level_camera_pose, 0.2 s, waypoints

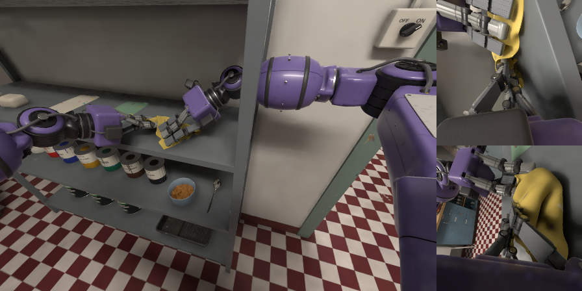R -156 282 409, -82 55 -18, 35 72 59, 0. L -219 280 468, 64 36 68, -25 93 -26, 0. Camera 1231, 0 62 78, 100 0 0
R461570352418555482535572559000 L445570367564536568475593474000

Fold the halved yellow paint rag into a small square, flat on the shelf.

R461571352
